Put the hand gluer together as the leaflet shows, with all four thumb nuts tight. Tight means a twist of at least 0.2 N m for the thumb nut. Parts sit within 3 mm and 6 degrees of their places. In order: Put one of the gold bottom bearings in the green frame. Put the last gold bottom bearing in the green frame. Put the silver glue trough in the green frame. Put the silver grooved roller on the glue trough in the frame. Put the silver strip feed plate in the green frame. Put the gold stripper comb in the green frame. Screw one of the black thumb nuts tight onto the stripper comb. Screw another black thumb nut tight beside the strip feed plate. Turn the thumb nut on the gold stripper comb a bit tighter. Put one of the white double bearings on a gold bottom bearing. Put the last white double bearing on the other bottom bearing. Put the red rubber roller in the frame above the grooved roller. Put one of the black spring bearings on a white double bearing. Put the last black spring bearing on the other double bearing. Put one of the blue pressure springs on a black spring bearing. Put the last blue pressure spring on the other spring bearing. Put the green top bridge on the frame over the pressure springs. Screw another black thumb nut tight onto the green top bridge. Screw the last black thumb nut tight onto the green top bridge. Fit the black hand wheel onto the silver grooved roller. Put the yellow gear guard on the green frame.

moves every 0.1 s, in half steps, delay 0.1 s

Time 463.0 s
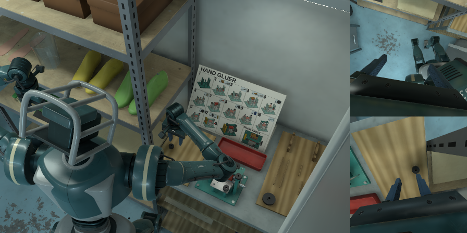C552 R489836480498600505410497543040e537796419 L373748454497600499587502450110e304727448

R494506502
hold
hold
hold
R498504501
R497508502
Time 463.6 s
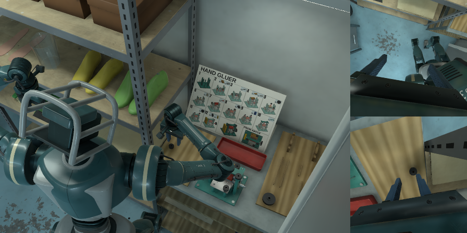C552 R489837480498600505410497543040e536797419 L373748454497600499587502450110e304727448

R494510502
R494510502
R496510501
R496510501
R494510502
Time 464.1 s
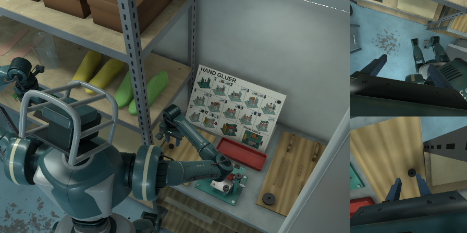C552 R487840481498600505410497543040e535798420 L373748454497600499587502450110e304727448

R494510502
R496510501
R497510502
R495510504
R494510502
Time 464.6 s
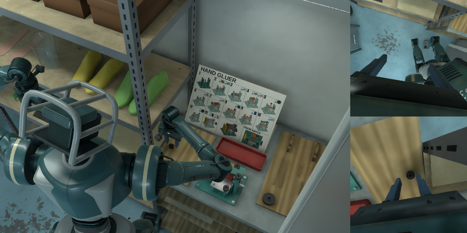C552 R486843481498600505410497543040e534799420 L373748454497600499587502450110e304727448

R496510501
R497510500
R500510500
R500512500
R500512500
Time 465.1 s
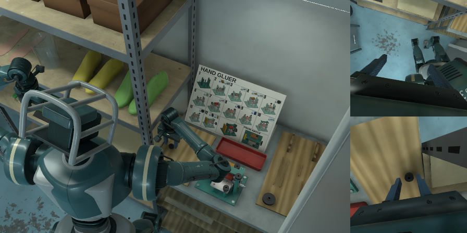C552 R485845482498600505410497543040e534800420 L373748454497600499587502450110e304727448

R500512500
R500510500
R500510500
R500510500
R500510500
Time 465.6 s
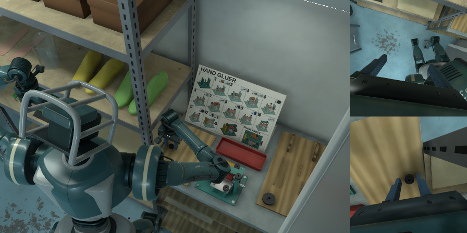C552 R485849482498600505410497543040e533801419 L373748454497600499587502450110e304727448

hold
R500502500
hold
hold
R501500502500500500492
hold
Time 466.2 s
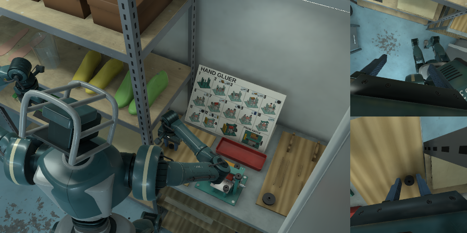C552 R485850482498600505410497543039e533801419 L373748454497600499587502450110e304727448

R500500503
hold
hold
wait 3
R500500500500500500495
hold
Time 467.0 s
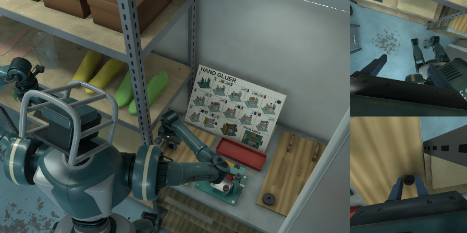C552 R485850482498600505410497543032e533801420 L373748454497600499587502450110e304727448

hold
R500500500500500500495
hold
hold
R500500500500500500495
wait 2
R502482499
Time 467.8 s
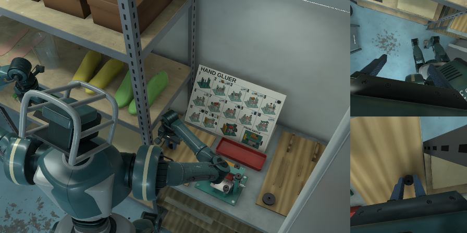C552 R485850482498600505410497543024e533801420 L373748454497600499587502450110e304727448

R506464495
R518450487
R531444478500498500500
R540442470500496500500
R546444464500492500500
